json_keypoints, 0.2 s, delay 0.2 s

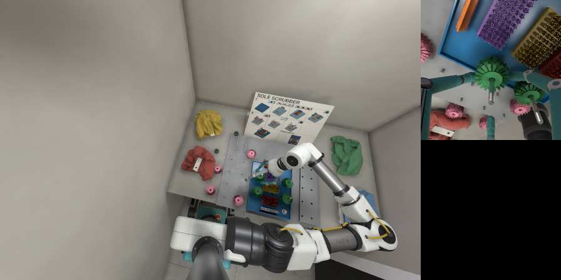R 334 -217 864, -14 32 -94, -99 2 15, 80, tips 0 -33 200, 31 21 200, -60 35 200. Base. Camera 109 0 1791, 40 7 -92, 16 -99 -1
{"arm": {"points": [350.0, -255.2, 976.5, 383.0, -217.8, 856.5, 284.1, -216.0, 871.6], "thumb": [0.0, -32.5, 200.2], "index": [31.1, 20.8, 200.5], "middle": [-60.0, 34.6, 199.9]}, "base": [0.0, 0.0, 0.000]}

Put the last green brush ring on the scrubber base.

{"arm": {"points": [349.7, -255.6, 976.4, 384.8, -218.2, 856.0, 281.7, -216.3, 871.7], "thumb": [0.0, -48.6, 200.3], "index": [40.6, 25.7, 200.6], "middle": [-39.6, 22.9, 200.1]}, "base": [0.0, -0.1, 0.000]}
